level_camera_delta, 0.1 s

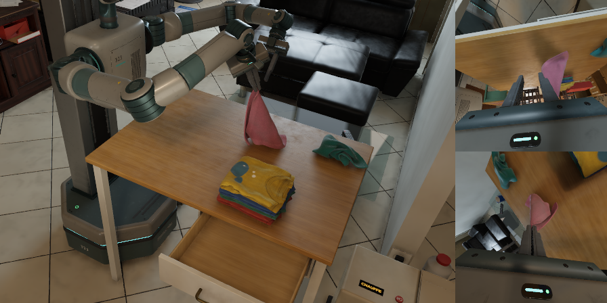R 151 692 1250, 32 86 39, -87 43 -25, 2. L 197 800 1533, -32 71 -63, 90 0 -45, 40. Base. Camera 1728, 5 62 78, 100 -7 0

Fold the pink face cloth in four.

R481476496515513509498 L500500500500500500500 B500500500
